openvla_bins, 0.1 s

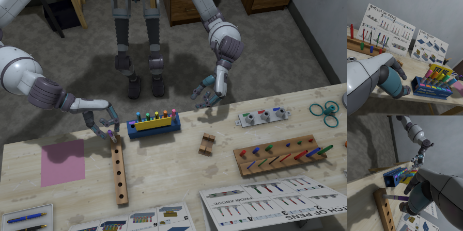R -238 58 927, 37 85 38, 85 -47 23, 16, tips 21 33 153, 23 84 155, 9 55 93. L 98 -61 1029, -76 54 37, -40 -83 40, 11, tips 21 -36 154, 23 -80 155, 9 -54 93. Base. Camera 987, 1 -44 -90

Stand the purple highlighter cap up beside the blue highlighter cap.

128 128 128 128 128 128 24 128 130 128 128 126 128 128 128 128 128 128 128 128 128 128 23 128 128 128 128 128 128 128 128 128 128 128 128
